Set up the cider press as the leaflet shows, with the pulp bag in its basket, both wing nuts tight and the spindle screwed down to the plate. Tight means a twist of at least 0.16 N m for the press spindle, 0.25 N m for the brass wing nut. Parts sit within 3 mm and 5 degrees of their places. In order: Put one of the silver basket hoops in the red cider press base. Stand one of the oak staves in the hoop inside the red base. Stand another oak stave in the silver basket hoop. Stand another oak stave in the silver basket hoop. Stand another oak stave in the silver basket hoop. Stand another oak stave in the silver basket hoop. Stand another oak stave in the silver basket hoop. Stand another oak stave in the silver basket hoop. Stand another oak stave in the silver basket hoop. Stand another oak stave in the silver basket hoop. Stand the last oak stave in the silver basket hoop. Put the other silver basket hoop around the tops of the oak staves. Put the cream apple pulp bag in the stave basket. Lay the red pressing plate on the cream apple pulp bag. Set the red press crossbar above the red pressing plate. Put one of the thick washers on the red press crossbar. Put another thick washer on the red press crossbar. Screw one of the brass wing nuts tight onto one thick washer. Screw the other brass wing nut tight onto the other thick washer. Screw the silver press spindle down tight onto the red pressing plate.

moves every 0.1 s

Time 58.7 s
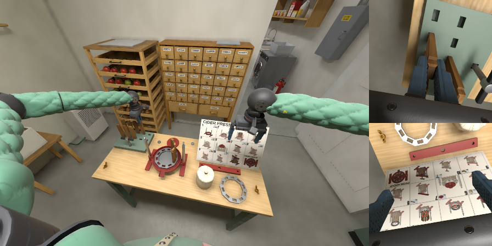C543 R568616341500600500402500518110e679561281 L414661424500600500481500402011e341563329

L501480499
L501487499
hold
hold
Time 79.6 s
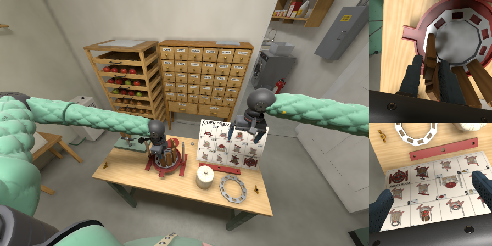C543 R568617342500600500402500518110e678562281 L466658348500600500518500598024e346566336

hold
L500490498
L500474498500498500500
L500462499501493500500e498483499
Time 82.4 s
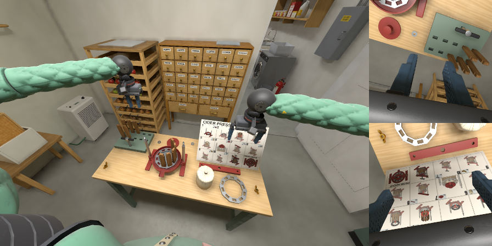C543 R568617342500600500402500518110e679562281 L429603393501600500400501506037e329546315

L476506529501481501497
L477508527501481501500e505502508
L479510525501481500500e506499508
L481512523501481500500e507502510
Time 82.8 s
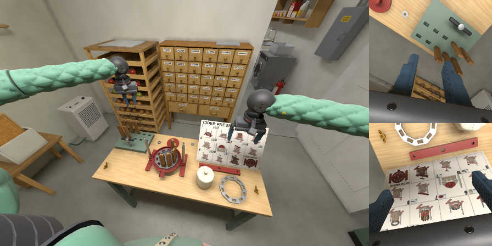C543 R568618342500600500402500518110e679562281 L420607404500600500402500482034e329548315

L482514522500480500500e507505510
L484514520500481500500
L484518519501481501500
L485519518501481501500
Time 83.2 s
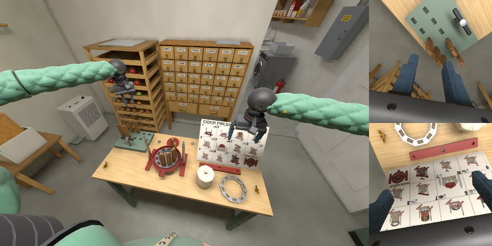C543 R568616342500600500402500518110e679561281 L412612414500600500411500454034e331548317

L487522515501481500500
L489524513501481500504
L489526513500481500500
L491528511500481500500
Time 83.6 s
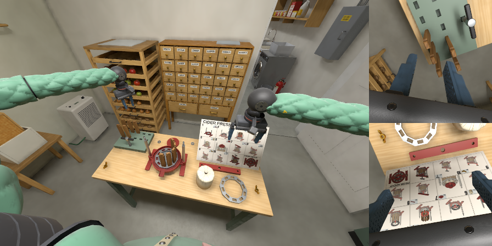C543 R568616342500600500402500518110e679561281 L406625422500600500430500428038e332552319

L493529509501481500497e510509514
L494531507501481500500e510509513
L495533505500481500500e511510514
L496536504500481500500e512513515
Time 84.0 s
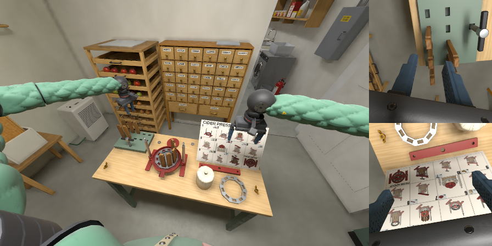C543 R568618342500600500402500518110e679562281 L402640426500600500454500411035e334556322

L498537503501481500500
L499535501501483500500
L500530499501486500500
L500518499501491500500
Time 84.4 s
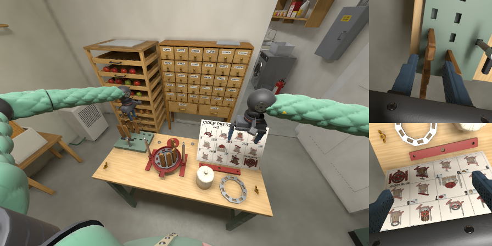C543 R568617342500600500402500518110e679562281 L402654427500600500475500403035e336561324

L500507498500496501500
hold
L501498499500500500500
hold
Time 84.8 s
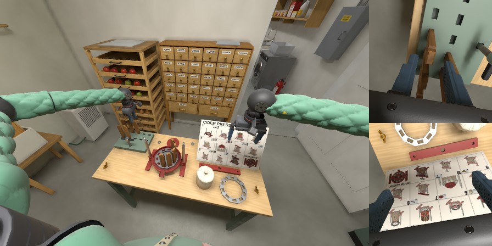C543 R568617341500600500402500518110e679562281 L401658427500600500481500402035e337562325

L501498499
hold
hold
L502497498
hold
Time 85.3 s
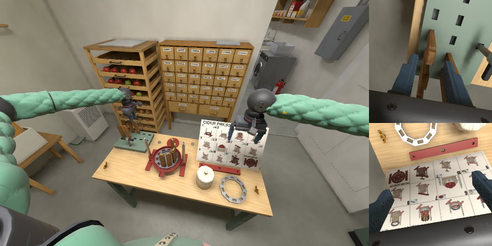C543 R568617342500600500402500518110e679562281 L402658427500600500481500402035e337562325

hold
hold
L500505499
L500512499
L501514498
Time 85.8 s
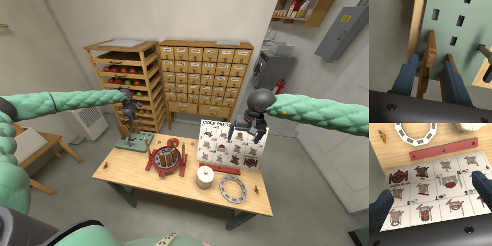C543 R568617342500600500402500518110e679562281 L402661427500600500481500402035e337563325

L501511499e509504510
L501510499
L501508499
L501505498
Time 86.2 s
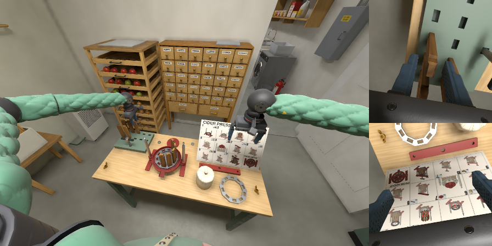C543 R568617341500600500402500518110e679562281 L402666427500600500481500402035e338565326

hold
hold
L500498499500500500465
hold
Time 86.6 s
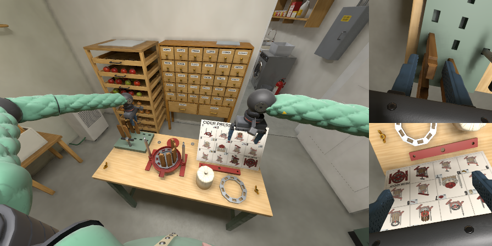C543 R568617342500600500402500518110e679562281 L402667427500600500481500402035e338565326

hold
L501498498
hold
hold
L501497499
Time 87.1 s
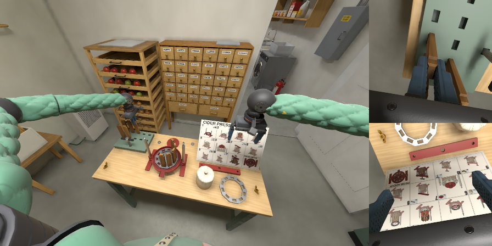C543 R568617342500600500402500518110e679562281 L402667427500600500481500402011e338565326

L501488499
L501479499
L501477498
L501481498
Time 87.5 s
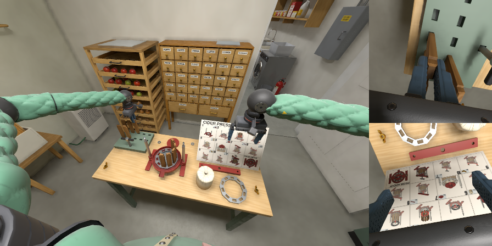C543 R568617341500600500402500518110e679562281 L402661427500600500481500402011e337563325

L501487499
hold
hold
hold
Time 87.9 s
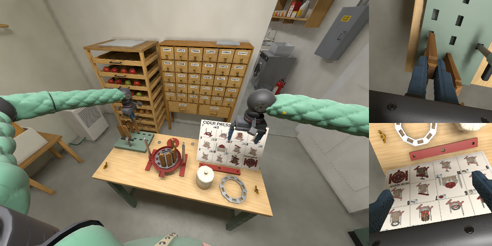C543 R568617342500600500402500518110e679562281 L402658427500600500481500402011e337563325

L501483498501507500500e503495504
L501468498501514500500e501490502
L502461497500517500500e502490503
L503461496499519500500e502490503
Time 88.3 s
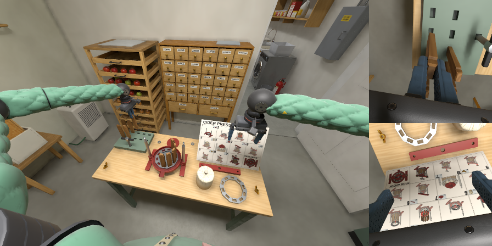C543 R568617341500600500402500518110e679562280 L402648427500600500465500406011e335559323

L505462497500519500500
L506465496500518501500
L507466495500518501500
L508467494500518500500
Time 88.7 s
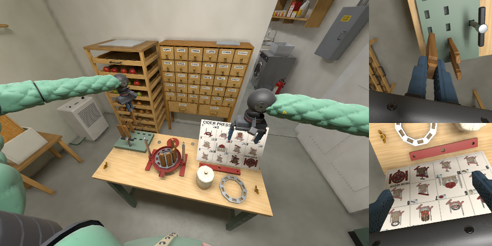C543 R568617342500600500402500518110e679562281 L404633425500600501440500420011e334554321

L510467492500519500500
L511470490499519500500e505492506
L512471491500519500500e505491506
L514473490500518500500e505492506
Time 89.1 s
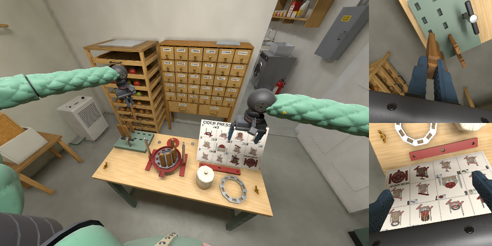C543 R568617342500600500402500518110e679562281 L408621422500600500420500440011e333551320

L516474489500518500500
L517477488500519500500
L519479486500519500500
L521479485500519500500
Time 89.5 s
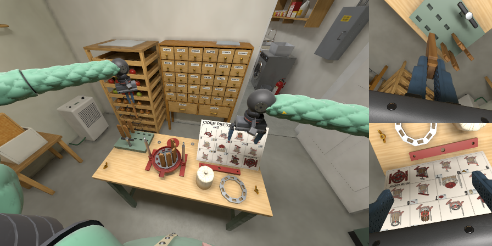C543 R568617342500600500402500518110e679562281 L415611418500600501406500465011e333548320

L522481484500518500500
L523483483499518500500
L525485482499519500500e509494511
L527487481500518500500e510494512
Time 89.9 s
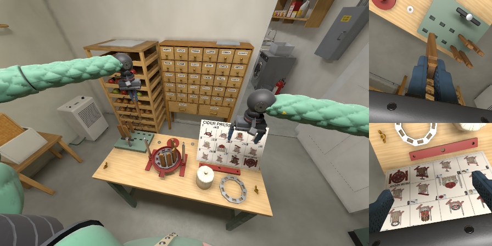C543 R568617342500600500402500518110e679562281 L425605411500600500400500492011e334546322

L529489479500519500500e510496512
L530492478500518500500e510497512
L531493478500519500500e512498514
L532495478500519500500e514497516
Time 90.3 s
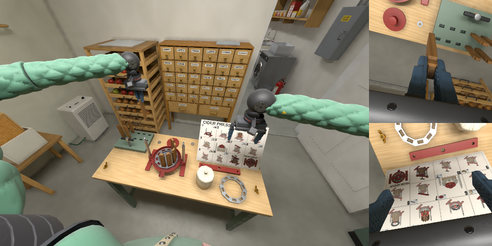C543 R568617342500600500402500518110e679562281 L437601402500600501402500520011e336544324

L530498478500518500500
L529500479500518500500
L527503480500519500500
L526505481500519500500
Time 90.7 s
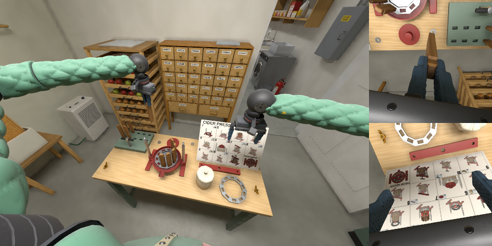C543 R568617342500600500402500518110e679562281 L449602394500600501411500546011e340544329

L524507483500519500500
L521509485500518500500e515500515
L520512485500518500500
L519513486500519500500
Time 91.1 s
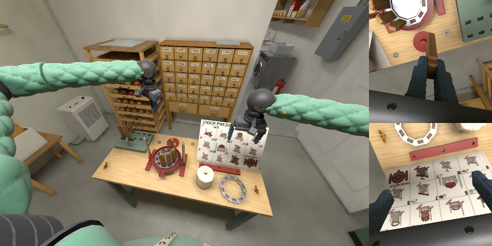C543 R568617342500600500402500518110e679562281 L459606388500600501427500569011e344544333

L516515487499519500500
L515518488500519500500
L513520490500518500500
L512522490500518500500
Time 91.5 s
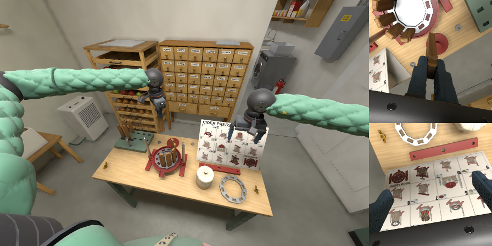C543 R568617342500600500402500518110e678562281 L465615383500600500450500586011e348548337

L510524491500518499500
L509525492500518499500e511509510
L508527493500519500500
L507529494501519500500
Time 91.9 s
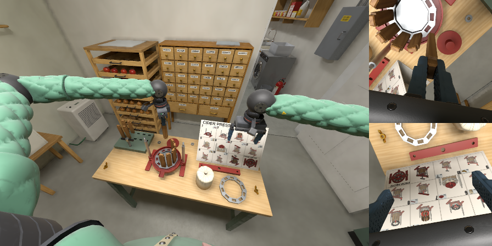C543 R568618342500600500402500518110e678562281 L469627380500600500475500597011e351552340

L505533495500519500500
L504532497500518500500
L502534497500518500500e509513508
L501535498501518500500
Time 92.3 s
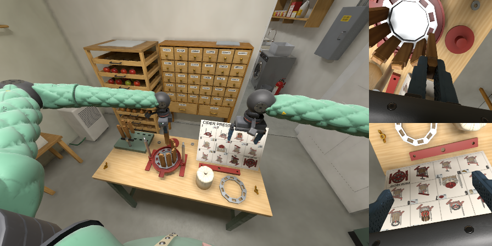C543 R568618342500600500402500518110e678562281 L471640379500600500499500600011e353558342

L501530498501514500500
L500522499500508500500
L499512499
hold
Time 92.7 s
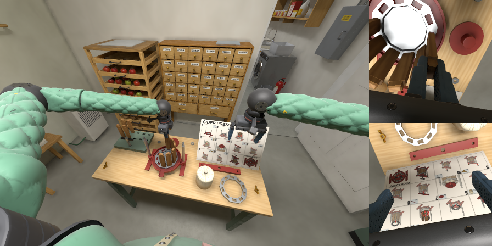C543 R568617342500600500402500518110e678561281 L471651379500600500517500599011e355561343

L500499498
hold
hold
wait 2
L499499500
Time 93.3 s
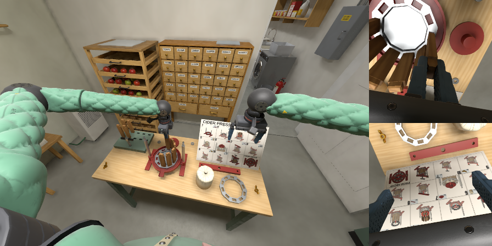C543 R568617342500600500402500518110e678561281 L471651379500600500517500599011e355561343

hold
hold
hold
L501502498
L502505498
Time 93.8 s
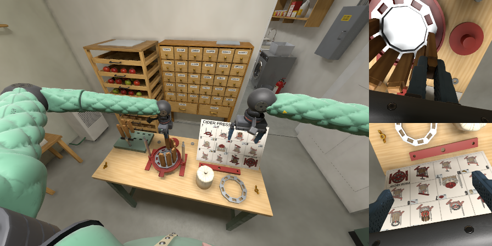C543 R568617342500600500402500518110e678561281 L471652379500600500517500599011e355562343

L502508498
L500508499
L500509499
L500508499
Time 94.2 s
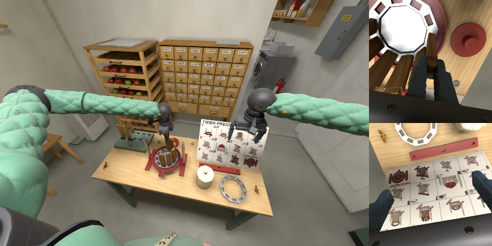C543 R568617342500600500402500518110e678561281 L472656379500600500517500599011e356564344

L500505498
hold
hold
hold
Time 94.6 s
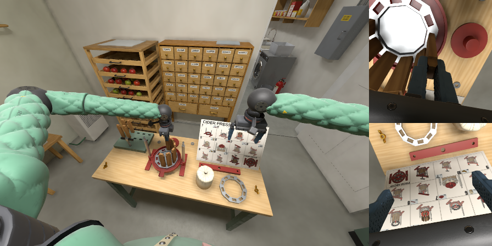C543 R568617342500600500402500518110e678561281 L472657379500600500517500599011e356565344

L500499499500500500521
hold
hold
hold
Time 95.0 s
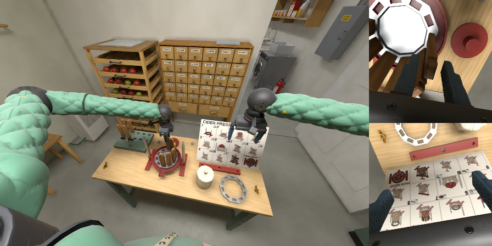C543 R568617342500600500402500518110e678561281 L472657379500600500517500599032e356565344

L500490499500499500500
L500475499500498500500e500490501
L499463499500494500500e499485500
L499459499500487500500e497484499
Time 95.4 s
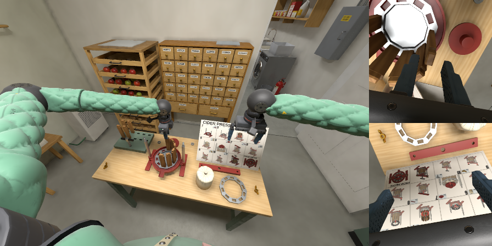C543 R568617341500600500402500518110e678562281 L472650378500600500513500599032e355561343

L498459500500483500500e498486499
L497460500500481500500e498487499
L495464501500481500500e498486498
L493464502500481500500
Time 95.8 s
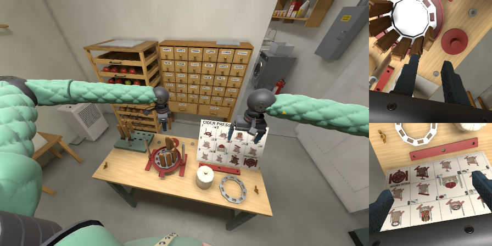C543 R568617342500600500402500518110e678562281 L470631379500600500482500598032e352554341

L491467502500481500500
L490468503500480500500
L488470504500481500500
L486472505500482500500
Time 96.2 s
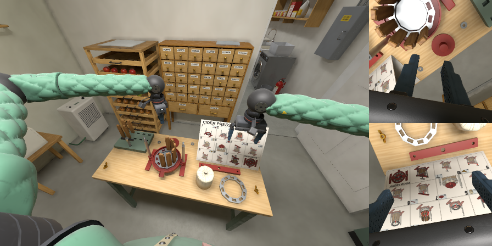C543 R568617342500600500402500518110e678562281 L465618381500600501455500589032e348550337

L484474506500481500504
L483477506500480500500e495492494
L481479507500480500500e494492493
L479481507500481500500
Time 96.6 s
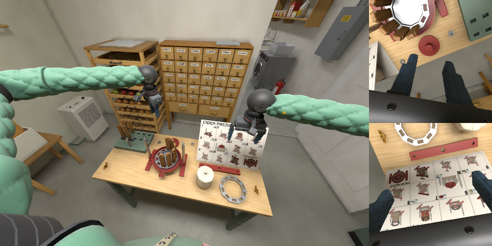C543 R568617342500600500402500518110e678562281 L457609385500600500431500572036e343546332

L477483508500482500497
L476485509500481500500
L473488510500481500500
L472490510500482500500
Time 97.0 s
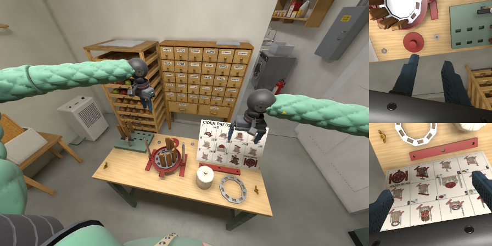C543 R568617342500600500402500518110e679562281 L446604389501600501414500550033e337546326

L470492511500481500500e492500490
L469494512500481500500e492499490
L466496514500481501500e492501490
L464498514500481501500e492504490
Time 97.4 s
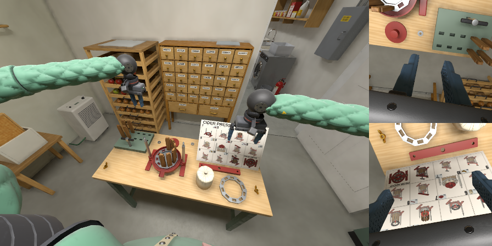C543 R568617342500600500402500518110e679562281 L433602395500600500403500524033e332545319

L464501514500481500504e492505490
L464503514500481500500e493504491
L465505513500481500500e495504493
L467507513500481501500e497504496
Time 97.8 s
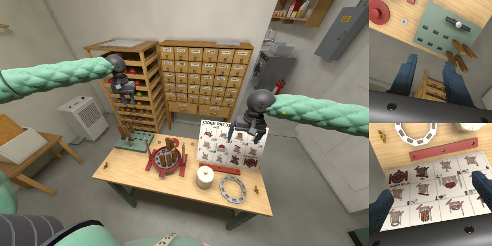C543 R568618342500600500402500518110e679562281 L417604402501600500400501495037e327548312

L471508512501481501497
L473511511501481500500
L474513510500481500500
L475515509500481500500
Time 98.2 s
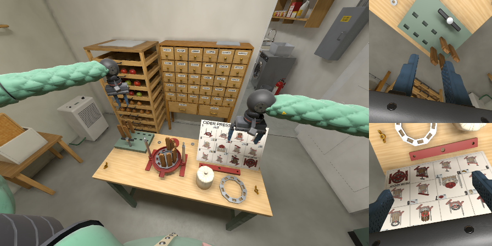C543 R568618342500600500402500518110e679562281 L405611407500600500406500467034e325550309

L477516508500481500500
L480517507501481501500
L481520507501480501500
L483522506500481500500e503504505
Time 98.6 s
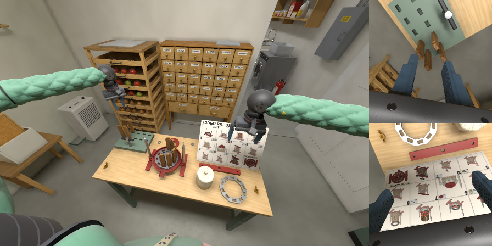C543 R568618342500600500402500518110e679562281 L396620411500600500419500441034e324553307

L484524505500481500504e503503505
L487525505501482500500
L489527504501481500497
L490529503500481500500
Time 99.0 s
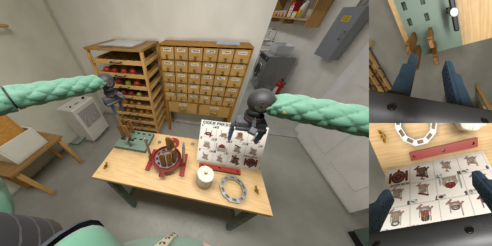C543 R568617342500600500402500518110e679562281 L390631413500600500439500421035e323554306

L492531503500481500500
L493533502500481500500
L495535501500481500500
L497536500501481501500e508508513
